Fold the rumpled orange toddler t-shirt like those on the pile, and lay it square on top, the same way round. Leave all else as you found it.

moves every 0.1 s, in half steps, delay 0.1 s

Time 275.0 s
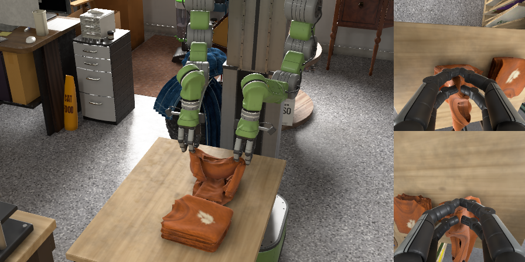C531 R495722594498598483533517593000t518496647i518505648m482508644r482492644e501687677 L540721577490598485468482407000t518505647i518496647m482493643r482509643e584685650

R513484541495500503500 L513484541494500501500
R513486537496500500500 L515484540
R512488530496500500500 L512486535497500502500e518506529
R509490527497500502500 L509490530e515508524
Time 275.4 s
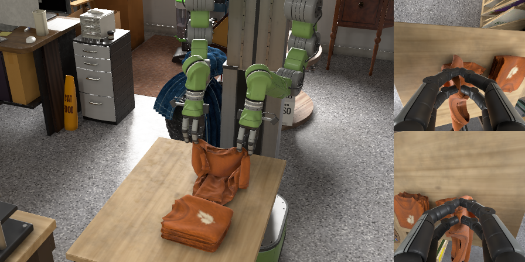C531 R497718602496598479533521592000t518496647i518505648m482508644r482492644e502688687 L543717585488597480469478408000t518505647i518496647m482493643r482509643e589686658

R507494519 L507494519498500501500e509504515
Rm500470481 L502496508e504500507
R501500502 Le500500500
hold
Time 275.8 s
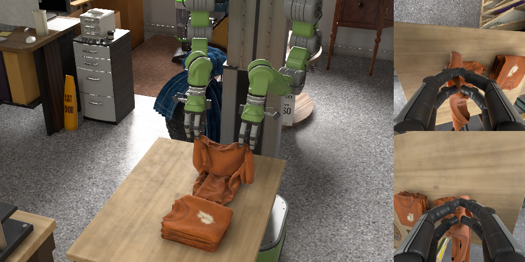C531 R499717606495597477532523592000t518496647i518505648m482508644r482492644e503689691 L545716590487597479469476408000t518505647i518496647m482493643r482509644e591687662

hold
hold
hold
hold
